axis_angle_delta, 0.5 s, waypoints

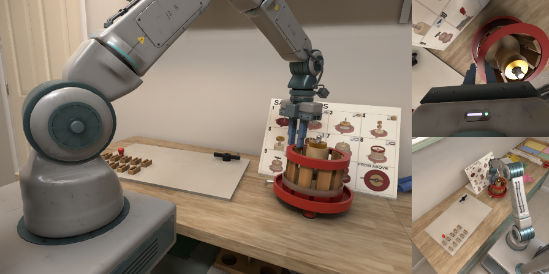R 556 -305 163, 0 0 -100, -57 -82 0, 21. Base. Camera -193 -337 344, 89 38 -24, 41 -91 4

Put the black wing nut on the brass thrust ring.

position: 0.8 1.5 1.8; rotation: 0.01 0.00 1.00 2.5; gripper: 2.6
base: 0.0 0.0 0.0
